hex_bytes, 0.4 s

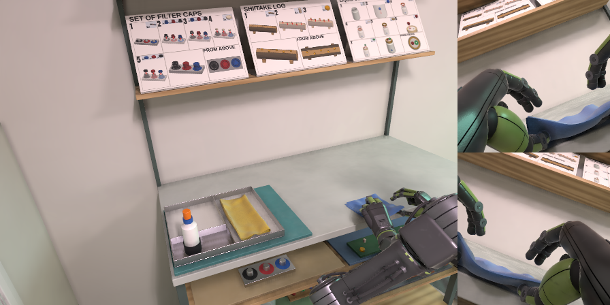R 562 665 896, -62 46 64, -15 -86 48, 33, tips 15 23 124, 23 71 125, 6 72 125, -10 40 66, -21 39 59. L 459 660 866, 12 46 88, 15 87 -48, 33, tips 15 -23 124, 24 -71 126, 7 -71 125, -10 -40 66, -21 -39 60. Base. Camera 699, -4 41 91, 100 9 0

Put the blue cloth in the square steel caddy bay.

7FE800804800800800A6F80F7D88028008008008008008008008008008008008007F67FE80E800800800A6E800800800800800800800800800800800800800800800800800800
